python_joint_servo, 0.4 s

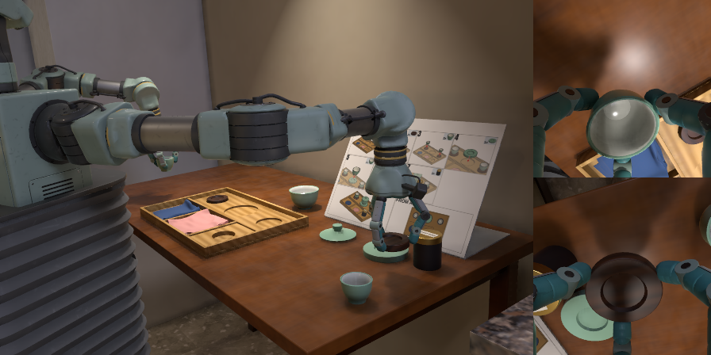R joints 109 89 -111 69 -123 106 15, 331 -709 83, 0 -1 -100, -36 93 -1, 63, tips 0 -38 146, 35 21 146, -34 20 146. L joints 106 27 -111 84 -103 83 7, 600 135 130, 16 -7 -99, 90 -40 17, 47, tips 0 30 146, 27 -16 146, -29 -16 147. Torso joints 305. Base. Camera -536 -987 442, 82 52 -24, 52 -85 -7
right.servo_j([1.903, 1.555, -1.939, 1.209, -2.149, 1.852, 0.270])
right.gripper.move(0.063)
right.move_thumb(0.000, -0.038, 0.146)
right.move_index(0.035, 0.021, 0.146)
right.move_middle(-0.034, 0.020, 0.146)
left.servo_j([1.844, 0.463, -1.930, 1.457, -1.806, 1.446, 0.114])
left.gripper.move(0.047)
left.move_thumb(0.000, 0.030, 0.146)
left.move_index(0.027, -0.016, 0.146)
left.move_middle(-0.029, -0.016, 0.147)
torso.move(0.305)
base.move(0.000, 0.000, 0.000)

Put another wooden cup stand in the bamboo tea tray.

right.servo_j([1.897, 1.551, -1.887, 1.494, -2.189, 1.918, 0.528])
right.gripper.move(0.048)
right.move_thumb(0.000, -0.030, 0.145)
right.move_index(0.026, 0.015, 0.145)
right.move_middle(-0.025, 0.015, 0.145)
left.servo_j([1.844, 0.462, -1.929, 1.456, -1.806, 1.447, 0.114])
left.gripper.move(0.033)
left.move_thumb(-0.001, 0.023, 0.144)
left.move_index(0.020, -0.013, 0.144)
left.move_middle(-0.019, -0.008, 0.142)
